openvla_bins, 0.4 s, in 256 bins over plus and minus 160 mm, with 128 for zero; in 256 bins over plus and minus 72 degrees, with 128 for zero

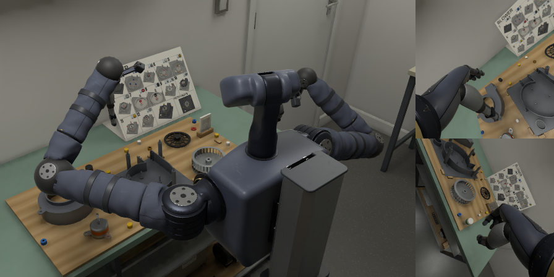R 226 -68 1590, 3 71 70, -97 -16 20, 15, tips 15 25 124, 15 68 125, 6 44 74, -10 40 67, -21 39 59. L -319 -76 1344, -3 82 57, 62 46 -63, 96, tips 15 12 123, 21 -106 124, 4 -106 125, -13 -107 122, -28 -104 102. Base. Camera 1050, 2 -82 -57

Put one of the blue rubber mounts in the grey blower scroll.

94 164 148 137 107 113 40 128 125 129 128 132 129 128 128 128 128 128 128 128 128 128 118 162 137 128 128 128 255 128 128 128 128 128 128 128 128 128 128 128 128 128 128 128 128 128 128
